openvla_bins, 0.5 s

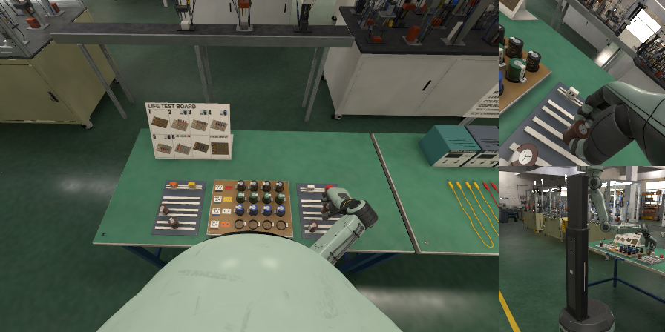R 337 181 946, 0 58 82, 4 -82 57, 26, tips 20 34 149, 31 79 150, 8 78 150, -14 50 70. Base. Head 0 55. Camera 978, 0 -57 -82

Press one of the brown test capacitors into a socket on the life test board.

67 121 102 129 159 172 22 129 136 125 127 125 127 128 125 127 128 128 127 128 128 128 128 128
